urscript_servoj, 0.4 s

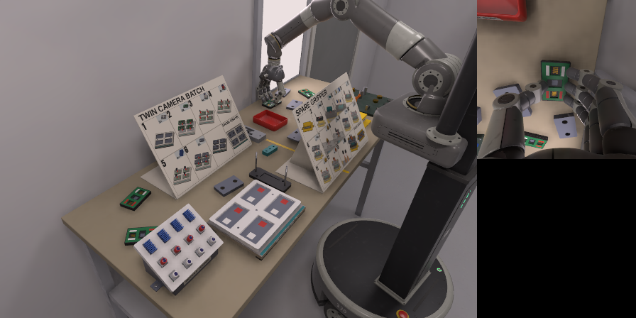R joints -4 59 -4 68 -13 62 -23, 749 29 34, 0 0 -100, 99 12 0, 31, tips 0 -28 176, 30 26 178, 0 26 178, -30 26 178. Torso joints 765. Base. Camera -289 1115 739, 62 -52 -59, -64 -77 0
servoj([-0.0781, 1.0286, -0.0644, 1.1914, -0.2210, 1.0800, -0.4087])
rq_move(203)
set_thumb([0.000, -0.028, 0.176])
set_index([0.030, 0.026, 0.178])
set_middle([0.000, 0.026, 0.178])
set_ring([-0.030, 0.026, 0.178])
set_torso([0.765])
set_base([0.000, 0.000, 0.0000])

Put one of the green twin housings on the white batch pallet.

servoj([-0.0800, 1.0028, -0.0671, 1.1935, -0.2303, 1.1093, -0.4176])
rq_move(228)
set_thumb([0.000, -0.019, 0.174])
set_index([0.030, 0.021, 0.177])
set_middle([0.000, 0.020, 0.177])
set_ring([-0.030, 0.021, 0.177])
set_base([0.000, 0.000, 0.0001])
